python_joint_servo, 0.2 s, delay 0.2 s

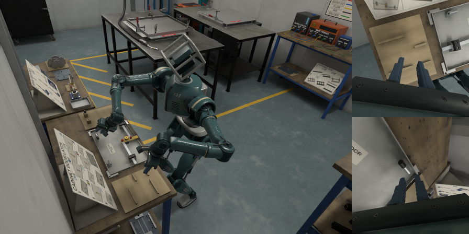R joints 96 12 -105 82 -118 102 3, 564 -123 70, 40 -56 -73, 77 -22 60, 21. L joints 88 73 -73 106 -87 82 1, 480 337 138, 32 -21 -92, -53 -85 1, 30. Torso joints 338. Base. Camera 813 1014 1055, -46 -64 -62, -83 55 5
right.servo_j([1.682, 0.207, -1.827, 1.438, -2.058, 1.786, 0.058])
right.gripper.move(0.021)
left.servo_j([1.530, 1.279, -1.274, 1.843, -1.510, 1.426, 0.011])
left.gripper.move(0.030)
torso.move(0.338)
base.move(0.000, 0.000, 0.000)

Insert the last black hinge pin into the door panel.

right.servo_j([1.706, 0.366, -1.826, 1.617, -2.130, 1.760, 0.346])
left.servo_j([1.531, 1.279, -1.273, 1.843, -1.511, 1.428, 0.012])
